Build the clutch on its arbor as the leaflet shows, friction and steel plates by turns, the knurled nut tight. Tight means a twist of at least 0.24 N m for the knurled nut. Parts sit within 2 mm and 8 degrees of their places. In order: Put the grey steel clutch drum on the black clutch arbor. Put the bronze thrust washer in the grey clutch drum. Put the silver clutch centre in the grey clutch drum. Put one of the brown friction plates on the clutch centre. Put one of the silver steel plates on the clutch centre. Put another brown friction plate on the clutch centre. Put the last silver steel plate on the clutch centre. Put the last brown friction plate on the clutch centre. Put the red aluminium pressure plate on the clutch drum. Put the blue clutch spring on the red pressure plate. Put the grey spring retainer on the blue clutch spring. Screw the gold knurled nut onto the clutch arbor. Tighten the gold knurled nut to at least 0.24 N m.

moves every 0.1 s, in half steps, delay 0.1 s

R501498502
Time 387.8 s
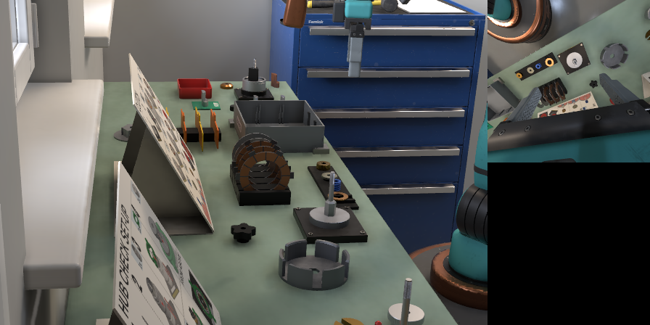C520 R553588627500600500491500400110

B499495500
B496482500
R503496505 B493466500
B491454500
B490450499
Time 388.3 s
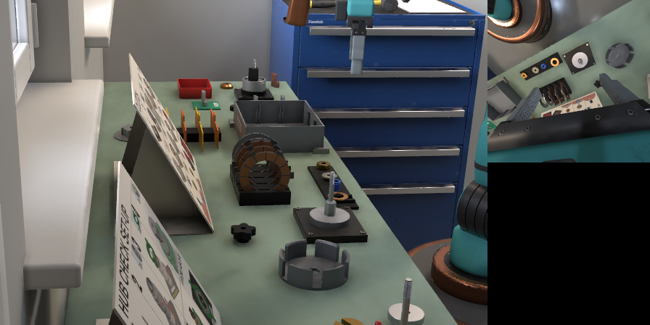C520 R556587639500600500491500400110

B491453499
B493464500
B496481500
hold
hold
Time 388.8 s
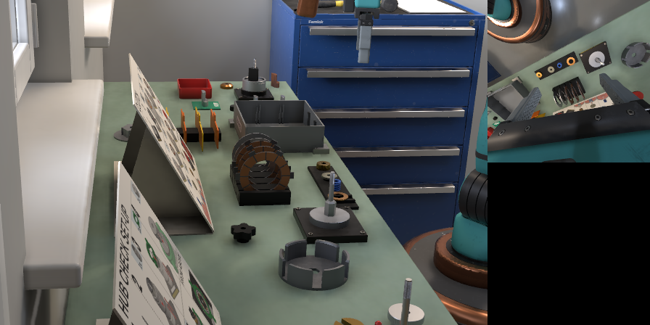C520 R561587654500600500490500400110

hold
hold
R500504493499498503500
R494516480497494507500
R487536456496490512500
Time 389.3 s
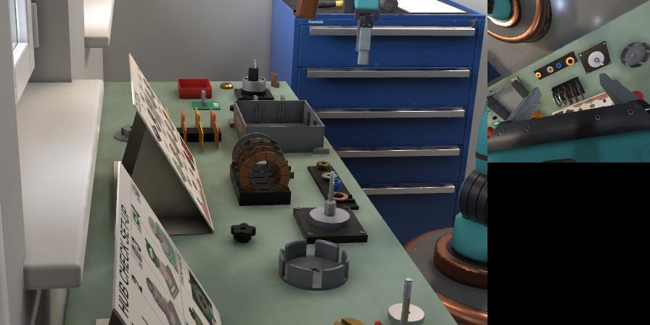C520 R560589652499600500491500400110

R479552437496486519460
R474570414495480525500
R467582397494476531500
R465590386492474532500
R463592380492474534500
